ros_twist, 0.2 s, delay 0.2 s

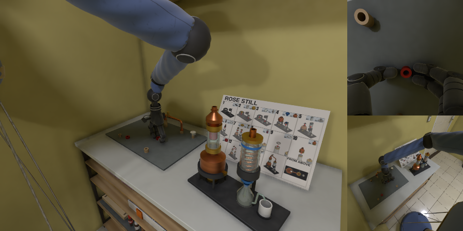R 717 -62 13, 0 1 -100, 35 94 1, 34, tips 0 -29 159, 15 27 160, -15 28 160. Base. Camera 102 -747 535, 68 62 -38, 65 -75 -5

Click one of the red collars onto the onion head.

twist: {linear: {x: -0.001, y: 0.000, z: -0.002}, angular: {x: 0.00, y: 0.00, z: 0.00}}
gripper: {position: 0.028}
thumb: {thumb_x: 0.000, thumb_y: 0.025, thumb_z: 0.001}
index: {index_x: 0.000, index_y: -0.024, index_z: 0.000}
middle: {middle_x: 0.000, middle_y: -0.022, middle_z: -0.001}
cmd_vel: {linear: {x: 0.000, y: 0.000}, angular: {z: 0.00}}
